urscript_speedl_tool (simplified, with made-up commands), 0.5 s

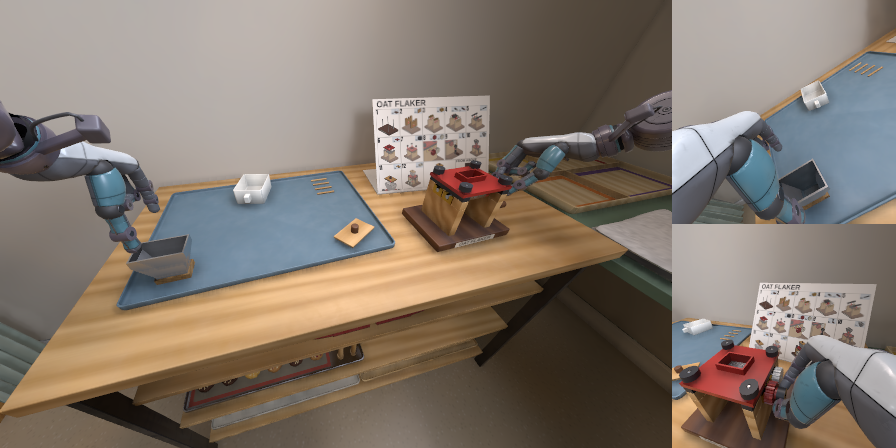R 431 278 510, -52 84 -12, -30 -5 95, 7, tips 23 40 153, 24 78 154, 9 56 79. L -353 250 323, 0 100 0, 30 0 -95, 64, tips 22 -1 153, 21 -115 155, 8 -54 93. Camera 400, 0 62 78, 100 0 0

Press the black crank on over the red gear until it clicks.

right: speedl(in_tool([-0.002, 0.000, 0.001, 0.00, 0.00, 0.00]), a=5)
right: rq_move(235)
right: set_thumb([-0.003, -0.032, 0.009])
right: set_index([-0.004, 0.029, 0.008])
right: set_middle([0.000, 0.000, 0.000])
left: speedl(in_tool([0.000, 0.000, 0.000, 0.00, 0.00, 0.00]), a=5)
left: rq_move(118)
left: set_thumb([0.000, 0.000, 0.000])
left: set_index([0.000, 0.000, 0.000])
left: set_middle([0.000, 0.000, 0.000])
